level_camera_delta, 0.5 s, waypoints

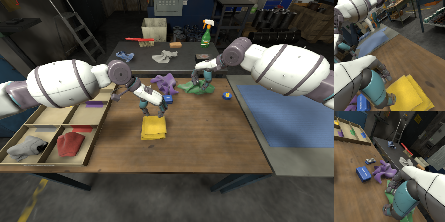R 184 449 566, -1 100 0, -58 0 81, 37, tips 21 29 153, 30 87 155, 5 87 154. L -65 493 390, -1 100 -1, -100 -1 1, 40, tips 21 -28 153, 30 -88 154, 6 -88 155. Base. Head 0 50. Camera 1409, 0 77 64, 100 0 0

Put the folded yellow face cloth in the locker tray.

R501503505500500500501t500500500i500500500m500500500 L520506500501500500501t500500500i500500500m500501500 B499500500 E499500
